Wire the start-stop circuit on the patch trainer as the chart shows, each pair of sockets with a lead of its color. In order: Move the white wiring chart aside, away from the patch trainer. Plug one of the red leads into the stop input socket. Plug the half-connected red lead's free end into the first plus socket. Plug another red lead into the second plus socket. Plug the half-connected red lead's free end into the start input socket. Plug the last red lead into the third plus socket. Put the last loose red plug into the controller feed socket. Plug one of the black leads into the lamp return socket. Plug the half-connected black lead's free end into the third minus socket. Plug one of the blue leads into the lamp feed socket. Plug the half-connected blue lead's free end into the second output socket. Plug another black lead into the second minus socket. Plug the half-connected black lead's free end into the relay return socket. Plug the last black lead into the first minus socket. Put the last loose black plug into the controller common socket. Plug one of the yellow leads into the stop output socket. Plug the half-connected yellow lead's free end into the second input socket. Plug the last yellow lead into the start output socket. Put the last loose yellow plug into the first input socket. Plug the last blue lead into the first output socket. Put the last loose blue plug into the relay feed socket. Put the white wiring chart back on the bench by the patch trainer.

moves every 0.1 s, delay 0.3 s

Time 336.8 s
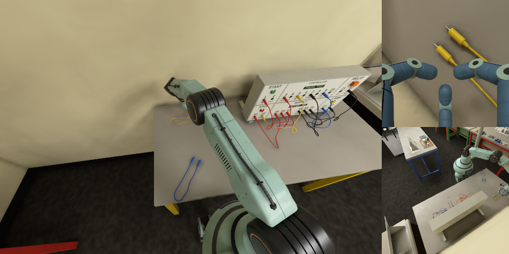C554 R510675406551585512418553480024t500480632i517510633m482510633e511583328 E491554

hold
R501500500
R502500500
hold
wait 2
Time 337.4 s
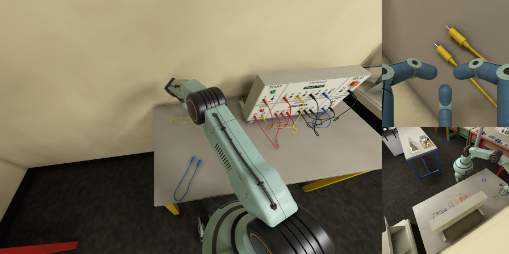C554 R510675406551585513417553480024t500480632i517510633m482510633e511583328 E491554

R507510503500504499500
R515519506500507499500
R516524507500508500500
R511520506500507500500
R507518503500507500500
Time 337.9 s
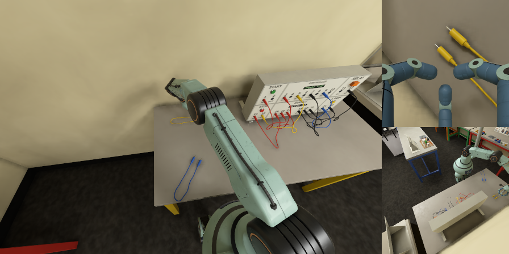C554 R511677406552585512417553482024t500480632i517510633m482510633e511585328 E491554

R504516502500507500500
R502512501
R502510501
R502505500500496500500
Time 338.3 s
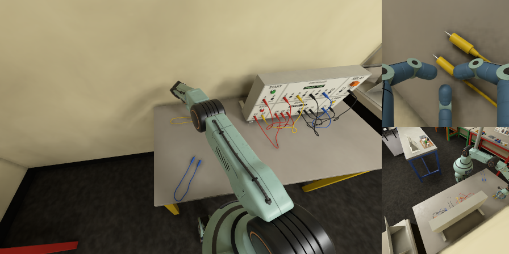C554 R517686408553585505416553491024t500480632i517510633m482510633e514600330 E491554

R503503499500491500500
R504502498500488500500
R505502498500489500500
R503503498500493500500m501502501
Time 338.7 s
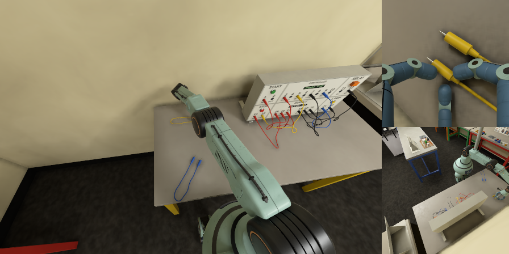C554 R518689409553585504416553493023t500480632i517509632m483509632e515606331 E491554

R501504499
Ri502502501m501503501
hold
R501504499i502503502m501504501
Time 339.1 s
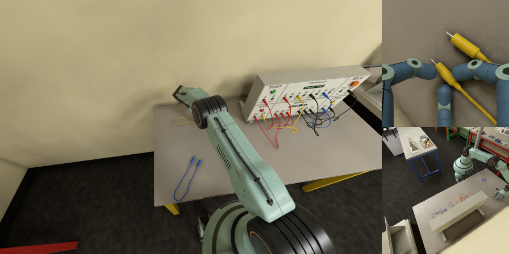C554 R519690408552585512417553481023t500480632i516509632m482508632e515593331 E491554

hold
Ri503503502m501505501
hold
R501504499t500505500i498500502m505501501
Ri497499501m504499501
Rm504499501
Rt500504500i496499500m504499500
Rt500499500i496499500m505498500
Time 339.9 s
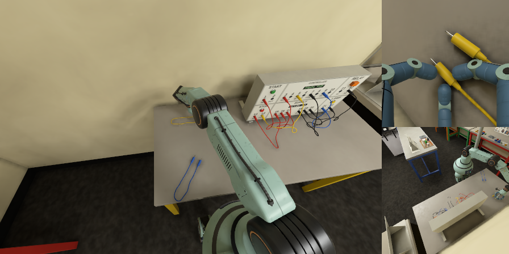C554 R519690408551585512417553481021t500481632i516509632m484508632e515593331 E491554

Ri496498500
Rt500500499i498500499m502500499
Rt500504499i496499497m504500497
R502503500
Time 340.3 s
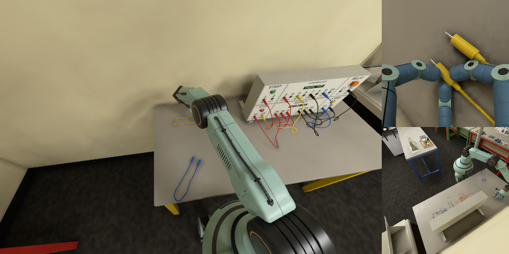C554 R519690408551585512417553480013t500485632i513507633m488506633e515593331 E491554

R502501500t500503499
R501500500t500501500m504499497
R501498500
R500494500
